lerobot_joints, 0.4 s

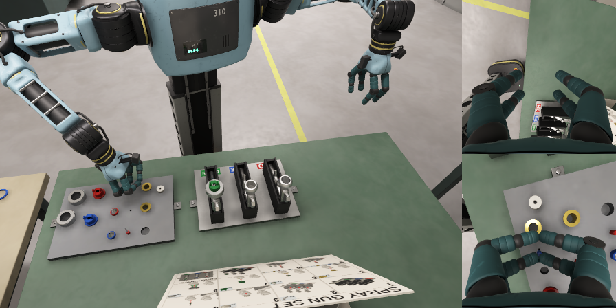R joints 89 104 -124 131 -99 47 -130, 306 -315 31, 17 33 -93, 89 -46 0, 0, tips 19 -7 108, 19 7 108, -19 8 109, -19 -8 109. L joints 62 95 -55 121 -86 90 21, 381 399 216, 9 -1 -100, 99 -9 9, 49, tips 19 33 131, 19 -33 131, -19 -33 131, -19 33 131. Torso joints 770. Base. Camera 830 -237 715, -59 26 -77, 40 92 1
{"right_j1.pos": 89.0, "right_j2.pos": 104.4, "right_j3.pos": -123.6, "right_j4.pos": 130.7, "right_j5.pos": -98.8, "right_j6.pos": 46.5, "right_j7.pos": -129.6, "right_grip.pos": 0, "right_thumb_x.pos": 18.6, "right_thumb_y.pos": -6.9, "right_thumb_z.pos": 108.3, "right_index_x.pos": 18.6, "right_index_y.pos": 7.2, "right_index_z.pos": 108.3, "right_middle_x.pos": -18.6, "right_middle_y.pos": 7.8, "right_middle_z.pos": 108.6, "right_ring_x.pos": -18.6, "right_ring_y.pos": -8.0, "right_ring_z.pos": 108.8, "left_j1.pos": 62.3, "left_j2.pos": 95.3, "left_j3.pos": -55.5, "left_j4.pos": 120.6, "left_j5.pos": -85.9, "left_j6.pos": 89.8, "left_j7.pos": 20.9, "left_grip.pos": 44, "left_thumb_x.pos": 18.5, "left_thumb_y.pos": 32.8, "left_thumb_z.pos": 130.8, "left_index_x.pos": 18.6, "left_index_y.pos": -32.7, "left_index_z.pos": 130.9, "left_middle_x.pos": -18.6, "left_middle_y.pos": -32.6, "left_middle_z.pos": 130.8, "left_ring_x.pos": -18.6, "left_ring_y.pos": 32.7, "left_ring_z.pos": 131.2, "t1.pos": 769.7, "forward.pos": 0.0, "left.pos": 0.0, "turn_left.pos": 0.0}

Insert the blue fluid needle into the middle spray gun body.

{"right_j1.pos": 93.2, "right_j2.pos": 102.4, "right_j3.pos": -112.0, "right_j4.pos": 137.5, "right_j5.pos": -93.7, "right_j6.pos": 58.7, "right_j7.pos": -119.9, "right_grip.pos": 0, "right_thumb_x.pos": 18.6, "right_thumb_y.pos": -6.2, "right_thumb_z.pos": 107.1, "right_index_x.pos": 18.6, "right_index_y.pos": 6.0, "right_index_z.pos": 107.9, "right_middle_x.pos": -18.6, "right_middle_y.pos": 6.6, "right_middle_z.pos": 107.5, "right_ring_x.pos": -18.6, "right_ring_y.pos": -6.8, "right_ring_z.pos": 107.6, "left_j1.pos": 62.3, "left_j2.pos": 95.1, "left_j3.pos": -55.5, "left_j4.pos": 120.5, "left_j5.pos": -86.0, "left_j6.pos": 89.9, "left_j7.pos": 20.9, "left_grip.pos": 44, "left_thumb_x.pos": 18.5, "left_thumb_y.pos": 33.4, "left_thumb_z.pos": 130.9, "left_index_x.pos": 18.6, "left_index_y.pos": -33.7, "left_index_z.pos": 131.0, "left_middle_x.pos": -18.6, "left_middle_y.pos": -33.4, "left_middle_z.pos": 130.8, "left_ring_x.pos": -18.6, "left_ring_y.pos": 32.8, "left_ring_z.pos": 131.2, "t1.pos": 769.7, "forward.pos": 0.0, "left.pos": 0.0, "turn_left.pos": 0.0}
